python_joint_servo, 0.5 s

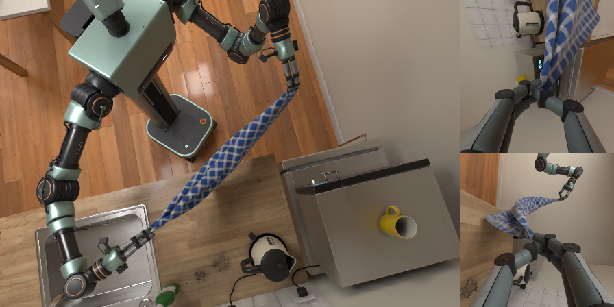R joints 18 77 60 149 -101 -81, 463 -515 366, 34 92 -21, 9 19 98, 0, tips 0 3 143, 12 1 146, -12 6 147. L joints 56 6 111 37 -111 -19, 616 152 448, 68 -47 -56, -32 50 -81, 0, tips 0 -1 142, 12 -1 147, -12 -2 147. Torso joints 796. Camera 627 -266 1225, -9 14 -99, 85 52 0
right.servo_j([0.320, 1.340, 1.048, 2.599, -1.759, -1.419])
right.gripper.move(0.000)
right.move_thumb(0.000, 0.003, 0.143)
right.move_index(0.012, 0.001, 0.146)
right.move_middle(-0.012, 0.006, 0.147)
left.servo_j([0.970, 0.113, 1.936, 0.653, -1.938, -0.339])
left.gripper.move(0.000)
left.move_thumb(0.000, -0.001, 0.142)
left.move_index(0.012, -0.001, 0.147)
left.move_middle(-0.012, -0.002, 0.147)
torso.move(0.796)

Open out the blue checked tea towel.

right.servo_j([0.309, 1.340, 1.049, 2.604, -1.756, -1.427])
right.move_thumb(0.000, 0.030, 0.122)
right.move_index(0.012, -0.024, 0.130)
right.move_middle(-0.012, -0.023, 0.130)
left.servo_j([0.960, 0.115, 1.943, 0.653, -1.933, -0.343])
left.move_thumb(0.000, -0.025, 0.124)
left.move_index(0.012, 0.026, 0.130)
left.move_middle(-0.012, 0.025, 0.130)
torso.move(0.743)
